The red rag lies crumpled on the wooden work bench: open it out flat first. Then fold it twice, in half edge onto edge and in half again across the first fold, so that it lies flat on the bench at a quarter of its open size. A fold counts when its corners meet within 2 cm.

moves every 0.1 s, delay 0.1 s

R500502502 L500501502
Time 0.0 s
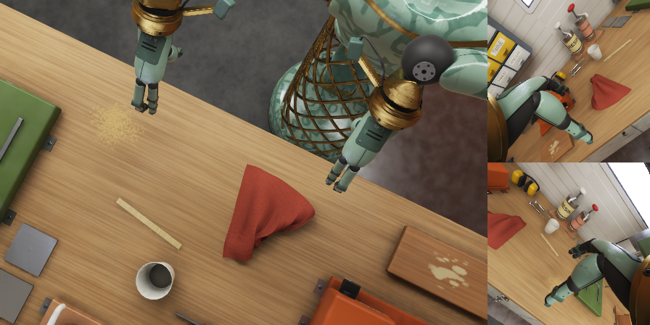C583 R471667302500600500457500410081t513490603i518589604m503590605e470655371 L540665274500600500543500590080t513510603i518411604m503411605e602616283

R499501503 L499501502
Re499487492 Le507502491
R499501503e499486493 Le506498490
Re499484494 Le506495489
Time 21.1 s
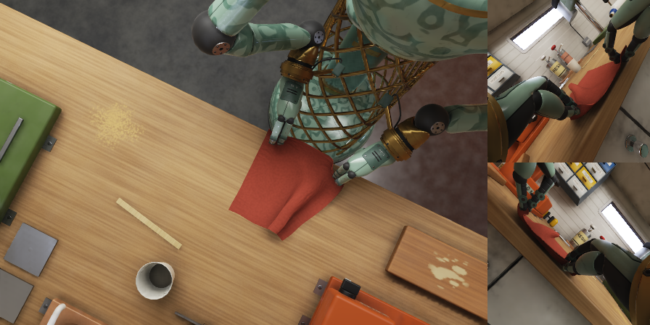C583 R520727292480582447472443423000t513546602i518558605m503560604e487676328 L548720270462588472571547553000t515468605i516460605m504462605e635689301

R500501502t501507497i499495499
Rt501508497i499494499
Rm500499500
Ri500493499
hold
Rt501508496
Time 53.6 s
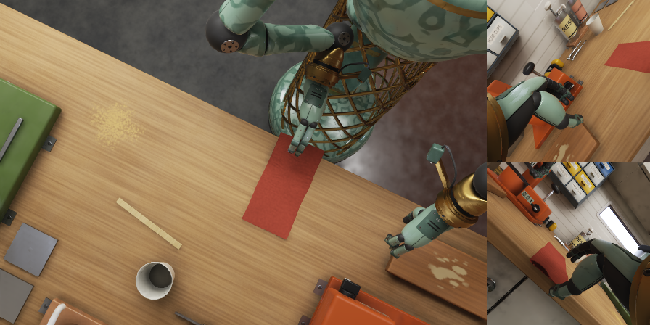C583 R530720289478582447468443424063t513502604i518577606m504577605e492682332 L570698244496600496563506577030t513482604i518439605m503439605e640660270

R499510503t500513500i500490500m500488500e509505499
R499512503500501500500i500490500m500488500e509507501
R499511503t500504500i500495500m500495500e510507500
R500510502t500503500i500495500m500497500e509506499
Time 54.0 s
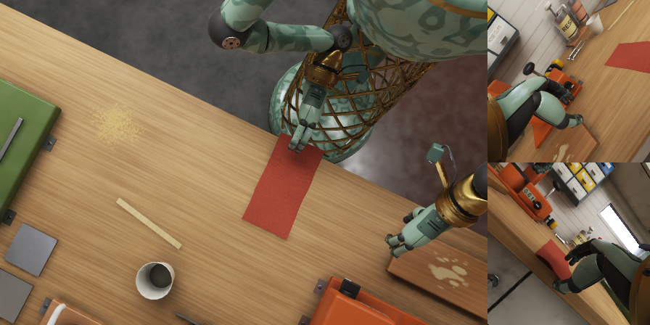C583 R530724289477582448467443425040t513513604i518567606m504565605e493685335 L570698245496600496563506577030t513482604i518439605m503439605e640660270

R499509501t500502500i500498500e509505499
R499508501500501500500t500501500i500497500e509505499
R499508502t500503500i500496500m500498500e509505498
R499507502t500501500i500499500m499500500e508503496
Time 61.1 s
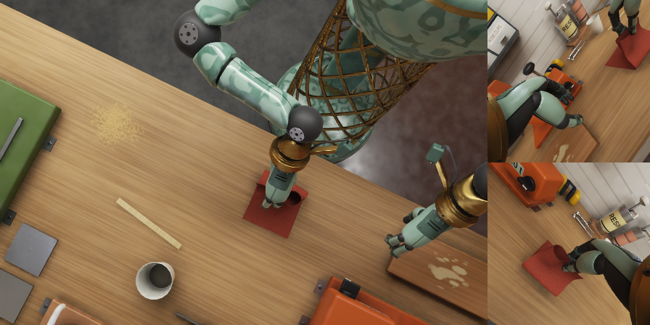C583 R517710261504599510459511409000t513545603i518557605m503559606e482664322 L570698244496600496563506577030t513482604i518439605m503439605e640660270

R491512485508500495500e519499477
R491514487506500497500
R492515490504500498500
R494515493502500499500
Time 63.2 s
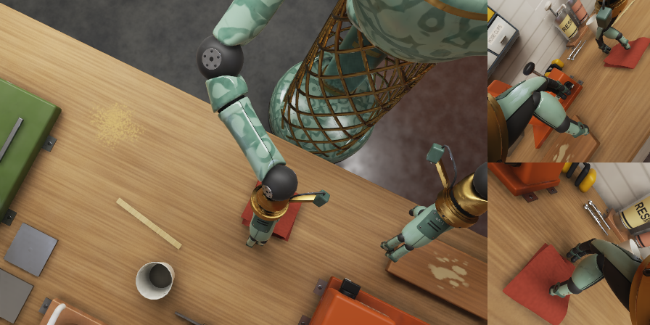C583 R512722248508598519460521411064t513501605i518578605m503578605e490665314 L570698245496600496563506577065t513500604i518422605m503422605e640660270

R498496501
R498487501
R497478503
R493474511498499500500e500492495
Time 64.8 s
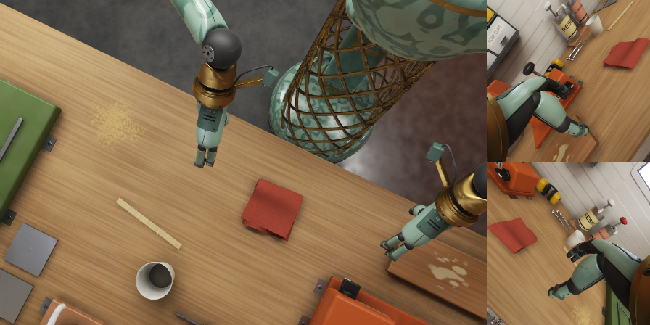C583 R489694283499600496470495405065t513500605i518578605m503578605e467648360 L570698245496600496563506577065t513500604i518422605m503422605e640659270

hold
hold
R504505496499494503500t500504500i500496500m500496500
R511509488498487507500t500512500i500488500m500488500
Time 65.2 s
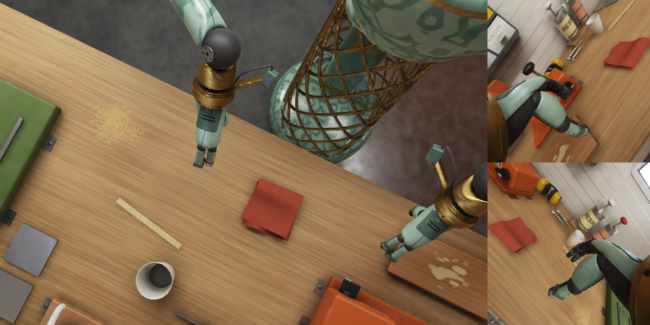C583 R489694282498600496471495404065t513500605i518578605m503578605e467648359 L570698244496600496563506577065t513500604i518422605m503422605e640659270

R516513482497481510500i500488500m500488500
R520516477496476512500t500501500i500499500m501500500e506522459
R522517475496474512500t500505500i500497500m500499500e508521458
R522516475497474512500t500499500i500499500e510518458
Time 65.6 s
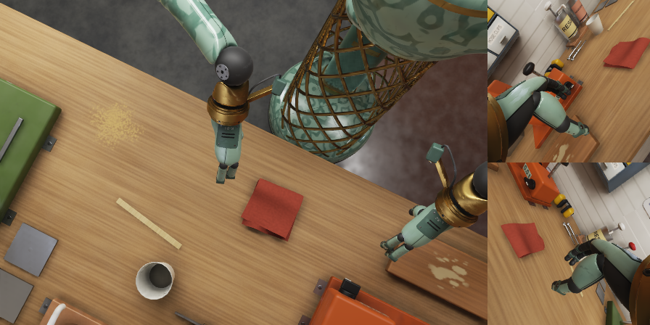C583 R497700272484598488503489401048t513509605i518569605m504570605e469655349 L570698245496600496563506577065t513500604i518422605m503422605e640659270

R522516476496474513500t500505500i500494500m500495500
R522517476496474513500t500509499i500493499m500494499
R522517476496474512500t500501500i500499500m500499500e514502455
R521516477496474512500t500506499i500497499m500498499e515494453
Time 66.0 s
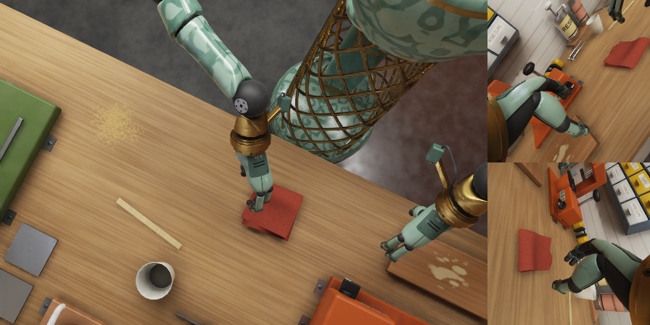C583 R507706260473593475544489411037t513515604i518563605m503565605e472658336 L570698245496600496563506577065t513500604i518422605m503422605e640659270

R517516480497477511500t500498500i500502500m500500501e516490455
R514517483497481509500i500502500e518490459
R510520488498489505500e520497465
R506522494e520505472
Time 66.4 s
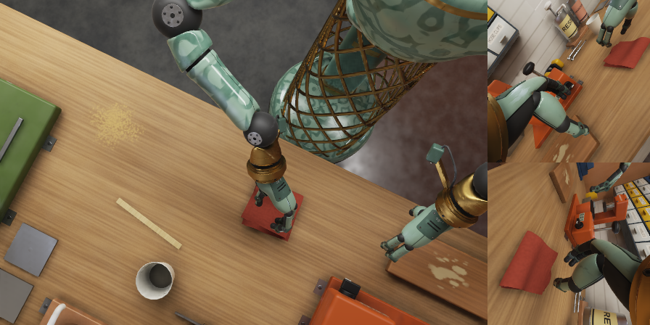C583 R515714250469587461571494430038t513515604i518564605m503565606e477655324 L570698244496600496563506577065t513500604i518422605m503422605e640659270

R503521497500500500500m500500499e519506476
R501518499e518505478
R501515499e517504480
R502513500e517504481
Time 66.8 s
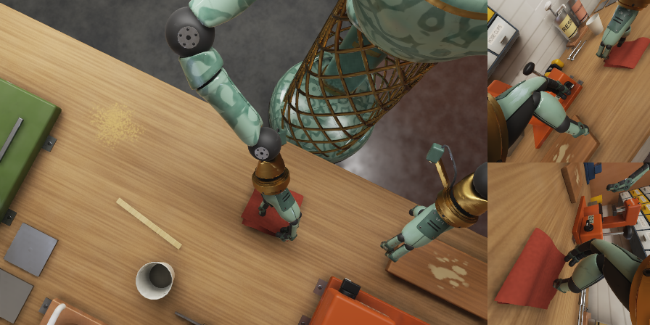C583 R516722247469586460572494431039t513514604i518565605m503565605e481658320 L570698245496600496563506577065t513500604i518422605m503422605e640660270

R501508501
R500504503
hold
hold
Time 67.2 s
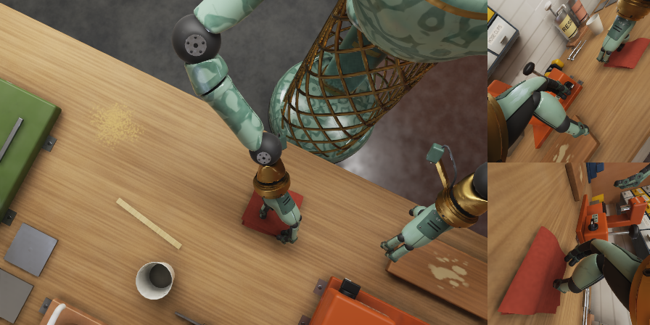C583 R516724246469586460572494431039t512514604i518565605m503565605e482659319 L570698245496600496563506577065t513500604i518422605m503422605e640659270

R499490504
R498478505e504476484
R494474510501503498500
R490474516502507496500
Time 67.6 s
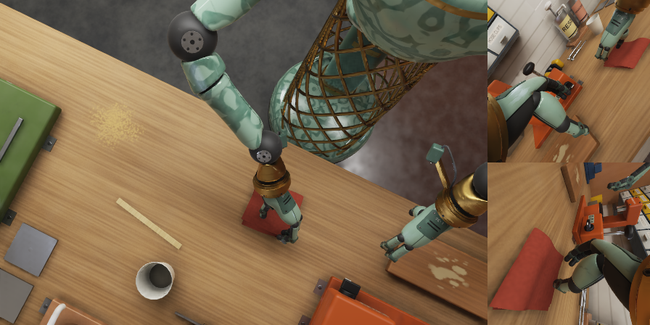C583 R516718246469587461571494430039t513514604i518565605m503565605e479652320 L570698244496600496563506577065t513500604i518422605m503422605e640659270

R480476527504513494500
R472479537505518491500
R468481541506521489500e486485525
R466481542506522489500e489488527
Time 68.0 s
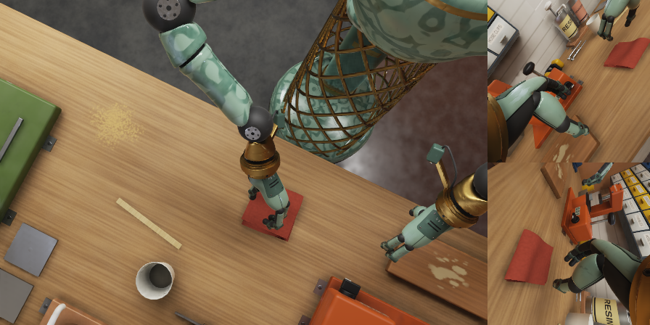C583 R507707258472592473554491416039t513514604i518565605m503565605e470644334 L570698245496600496563506577065t513500604i518422605m503422605e640659270

R466481541506521490500
R468482539506520490500
R474485532505517492500
R481490523504512495500
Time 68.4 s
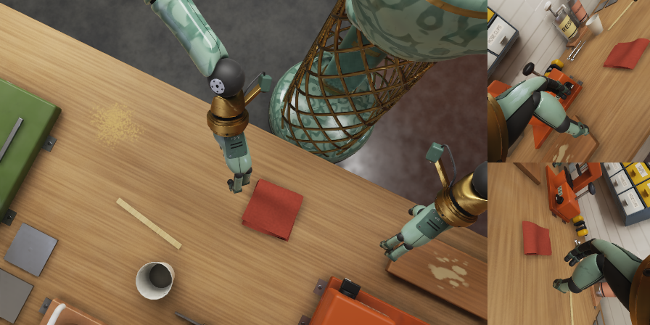C583 R493698275481597488524493403039t513514604i518565605m503565605e467639353 L570698245496600496563506577065t513500604i518422605m503422605e640659270

R488496513503506497500
R494500506501502499500
hold
hold
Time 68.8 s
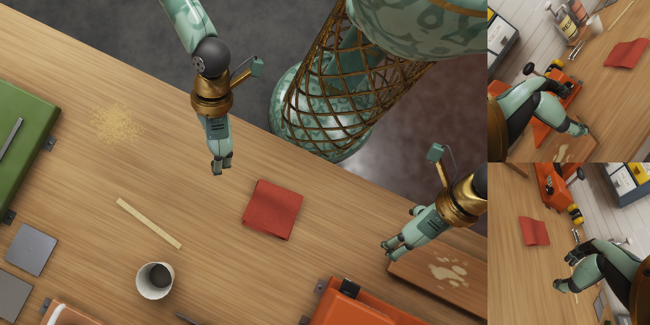C583 R490696279484598492516495401039t513514604i518565605m503565605e467639357 L570698245496600496563505577065t513500604i518422605m503422605e640659270

hold
R499500503
hold
hold
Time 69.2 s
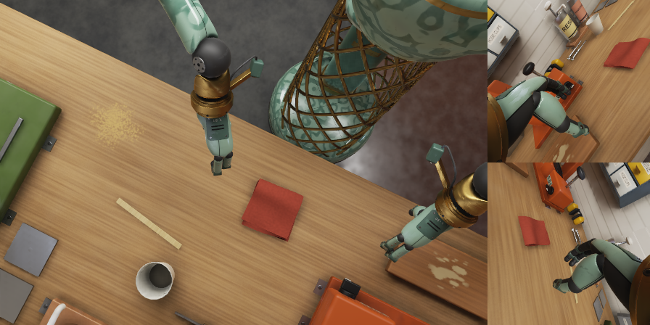C583 R490696279484598492516495401039t513514604i518565605m503565605e467638357 L570698245496600496563506577065t513500604i518422605m503422605e640659270

hold
hold
hold
hold
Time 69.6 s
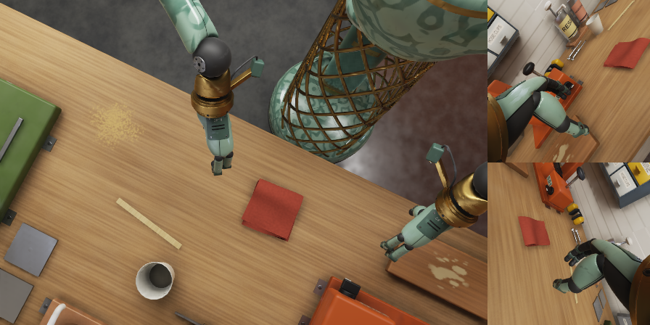C583 R490696279484598492516495401039t513514604i518565605m503565605e467638357 L570698245496600496563506577065t513500604i518422605m503422605e640659270

hold
hold
hold
hold
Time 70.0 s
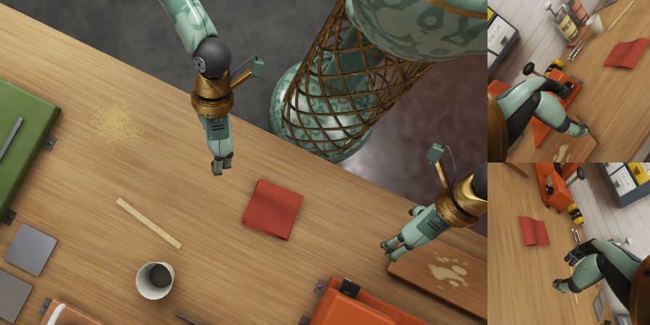C583 R490696279484598492516495401039t513514604i518565605m503565605e467638357 L570698245496600496563506577065t513500604i518422605m503422605e640659270

done
